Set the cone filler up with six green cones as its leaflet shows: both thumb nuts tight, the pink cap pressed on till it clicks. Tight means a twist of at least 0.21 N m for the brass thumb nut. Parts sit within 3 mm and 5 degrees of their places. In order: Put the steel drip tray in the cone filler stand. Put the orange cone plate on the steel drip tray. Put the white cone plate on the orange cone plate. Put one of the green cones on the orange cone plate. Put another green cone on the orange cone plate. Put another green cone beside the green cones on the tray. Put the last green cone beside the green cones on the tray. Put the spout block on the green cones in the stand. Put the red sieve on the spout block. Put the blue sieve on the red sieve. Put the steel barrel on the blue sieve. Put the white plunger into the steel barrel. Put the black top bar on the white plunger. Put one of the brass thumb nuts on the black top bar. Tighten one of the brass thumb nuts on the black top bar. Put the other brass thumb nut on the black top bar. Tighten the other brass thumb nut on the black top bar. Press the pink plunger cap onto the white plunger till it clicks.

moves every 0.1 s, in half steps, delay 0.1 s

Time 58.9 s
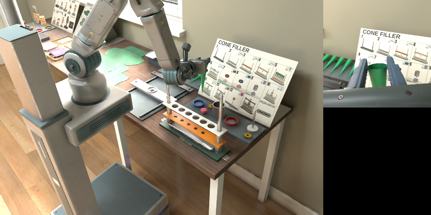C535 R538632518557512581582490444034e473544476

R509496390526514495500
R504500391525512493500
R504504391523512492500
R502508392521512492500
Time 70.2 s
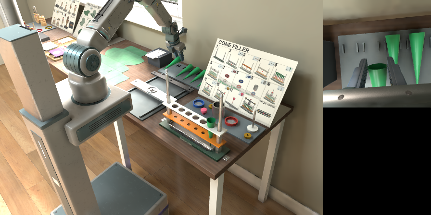C535 R517683634525592529567506426034e465565568

R516430421506498487500
R524432417506498485500
R528436417509498484500
R534438418509496482500
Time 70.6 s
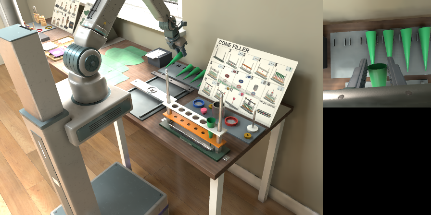C535 R522668616534587535568502427034e462549554

R537442417509496482500
R538444417509498482500
R539448416510496480500
R540450414512496479500
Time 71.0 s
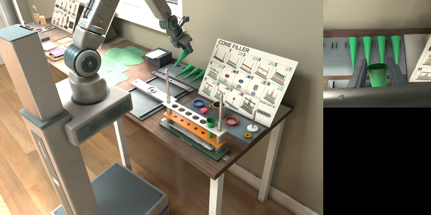C535 R530656598545579542570497429034e463539537

R536452411512496479500
R534454410512494479500
R529458408514494479500
R528462404514496479500
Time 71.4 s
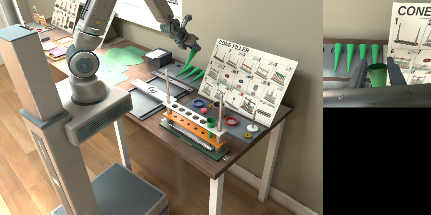C535 R537645578555566551572493431034e463534519

R522466402514496479500
R518470401516494480500
R514476400518494480500e505500447
R509480398520496483500e511506449
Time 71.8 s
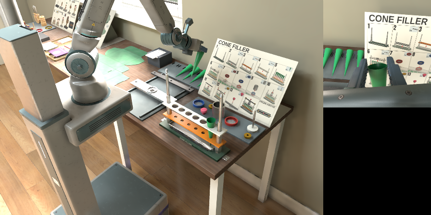C535 R541638556562550560573489433034e463533505

R500484398520496483500
R496488397521496483500
R490492397525496484500
R486492396527498485500
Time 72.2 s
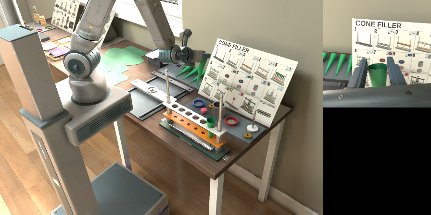C535 R540635533565531569574491433034e468536492

R482494395527498485500
R480496396529498486500
R478498398530500484500
R476500397530502482500
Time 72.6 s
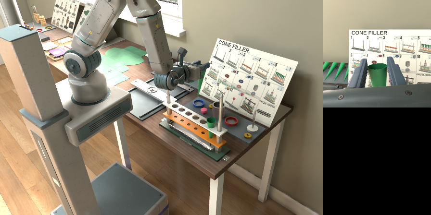C535 R535633510567508574574497433034e474545475

R471504400530502482500
R470508404528502481500
R471514419523502484500
R475518436518502487500e495558424
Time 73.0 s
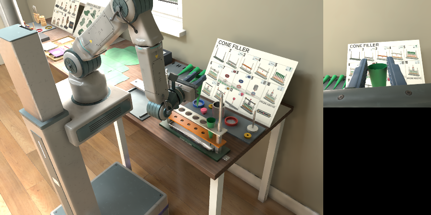C535 R528635489568484572573502432034e477559456

R483520460511502491500e487546436
R488518478506500495500e489532457
R495512494
R500504500
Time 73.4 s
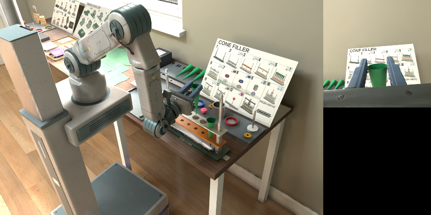C535 R526638483567477570573503431034e475566446

hold
hold
R500510500500502500500e497510489
R498524499e495524476
R498542499e499544466
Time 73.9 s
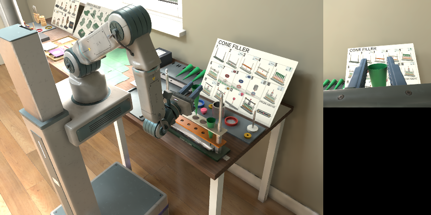C535 R526640483568477570572503431034e475568444

R500556500500500500500e509556469
R500564500
R499566502
R499564502
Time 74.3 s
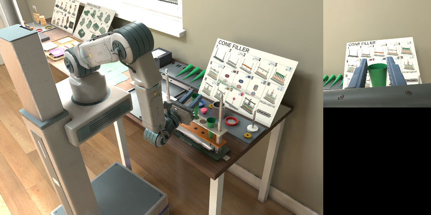C535 R525652483568477570572503431034e478582438

R500560500
R500548500
R500534500
R500524500
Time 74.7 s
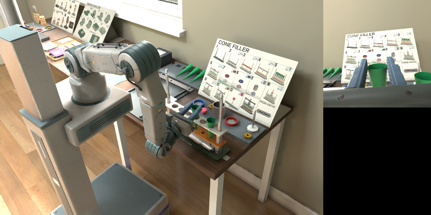C535 R525664483568477570572503431034e480592436

R498518499
R500510500
hold
hold
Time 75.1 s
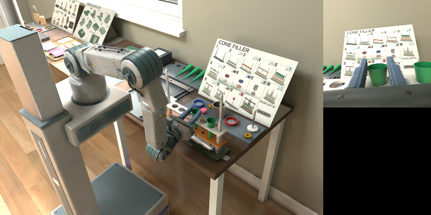C535 R525668483568477570572503431034e481595436

hold
R500500500500500500514
R500500500500500500505
R500500500500500500496
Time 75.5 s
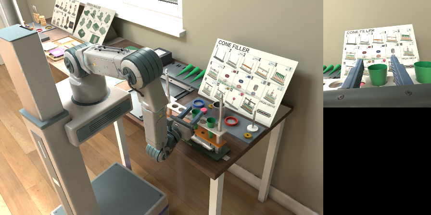C535 R525668483568477570572503431040e481595436

hold
R498500499500500500496
hold
hold
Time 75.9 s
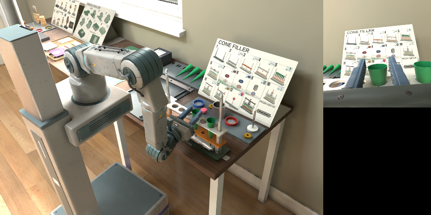C535 R525668483568477570572503431038e481595436

hold
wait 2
R497488497
R492476491
R487464488
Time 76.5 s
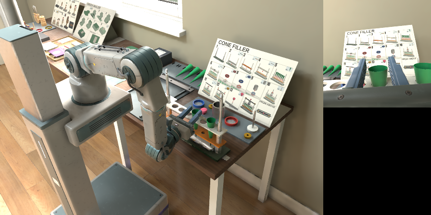C535 R524665482568477570572503431038e480592436

R486452492498498501500
R493444504495494503500
R502444521490492505500
R514448546485488510500
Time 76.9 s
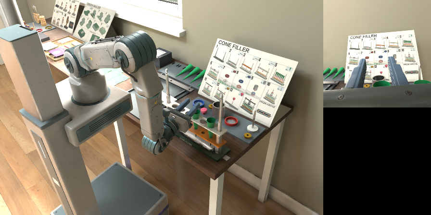C535 R523654483566482573574502433038e477578440

R522450567480486513500
R527460585475486516500
R529472594470488516500
R530484598468490516500
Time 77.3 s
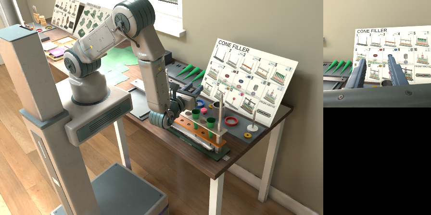C535 R529645501559504581581499441038e478558458

R528492598468492516500
R525498599468494516500
R525502599468498516500
R523508600469500514500
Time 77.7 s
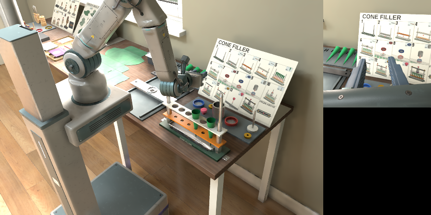C535 R535645523553529579584495446038e476545478

R521510600471500514500
R519512599471502513500
R515514598471506513500
R509518598473506513500
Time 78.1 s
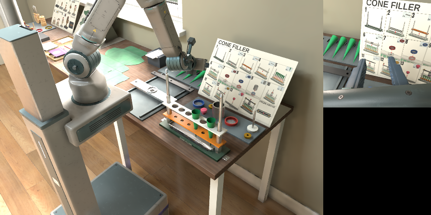C535 R539648546551551570583492446038e473539496

R505522597475508514500
R501526598477510514500
R496528599479510515500
R491530597480510513500
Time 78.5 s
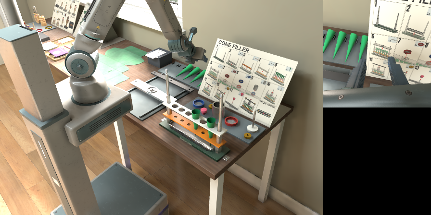C535 R540654567548567556581491442038e472539512

R487534596482510513500
R481538594483512516500
R478540591483512516500
R476542591485512516500
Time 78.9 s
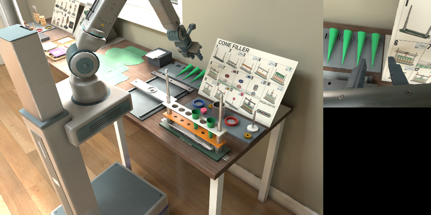C535 R536663588544579543577492436038e471543532

R476544589485512516500
R475548586487512515500
R473550588489512516500
R473550586489510516500
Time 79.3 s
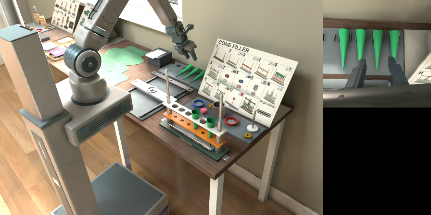C535 R530673608536588531572495430038e469552551

R476552585492508514500
R480556582494508515500
R487558580494508513500
R500558571497506510500
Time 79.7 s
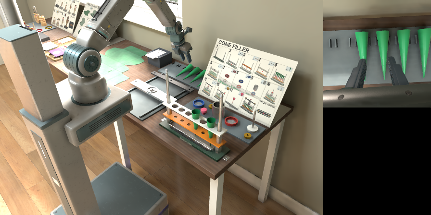C535 R526686626528593523567498426038e470567565

R509554561500504508500
R513540541
R512524524
R505510512500500500500
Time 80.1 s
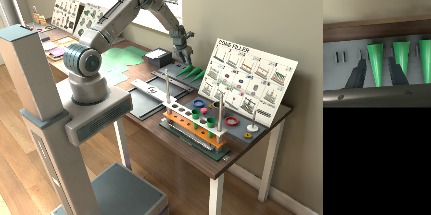C535 R528695636525594522566500425038e473579571

hold
hold
hold
R507506504500500500508
R513516512
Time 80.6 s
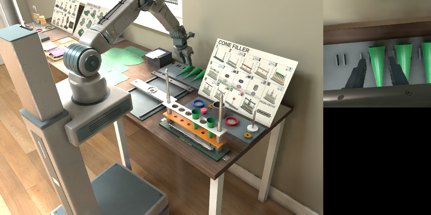C535 R529695636525594522566500425038e474581571

R521528521
R528532525
R523528521
R516520515
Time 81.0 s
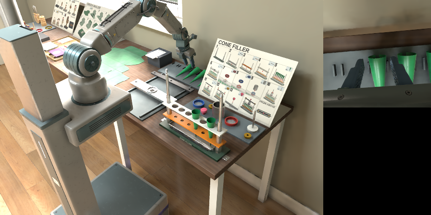C535 R534702641524595522566500425046e477591573

hold
hold
R502498501
hold
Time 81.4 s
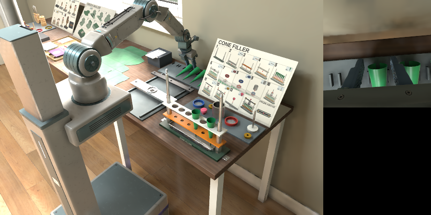C535 R535703642525594522566500425046e477593574

R500500500500500500496
hold
R500500500500500500496
R500500500500500500496
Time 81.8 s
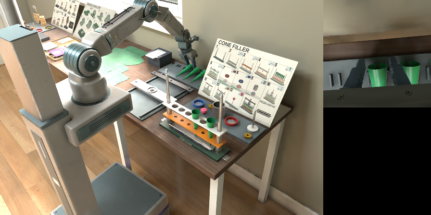C535 R535703642525594522566500425041e477593574

R500500500500500500496
R500500500500500500496
R500500500500500500496
R500500500500500500496
